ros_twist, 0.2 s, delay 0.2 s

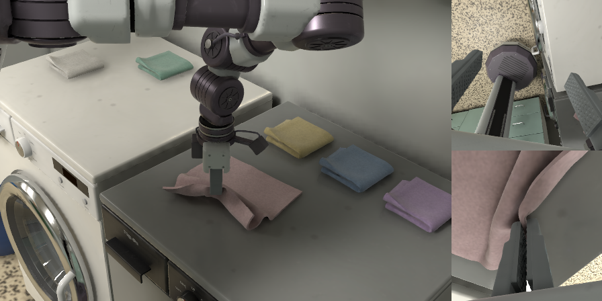R 279 -406 32, 0 0 -100, -100 -4 0, 4. L 552 137 353, 0 0 -100, 27 -96 0, 104. Camera -601 -439 738, 82 1 -57, 3 -100 2

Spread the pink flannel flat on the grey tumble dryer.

right_twist: {linear: {x: -0.015, y: 0.016, z: 0.001}, angular: {x: 0.00, y: 0.00, z: -1.55}}
right_gripper: {position: 0.003}
left_twist: {linear: {x: 0.000, y: 0.000, z: 0.000}, angular: {x: 0.00, y: 0.00, z: 0.00}}
left_gripper: {position: 0.104}
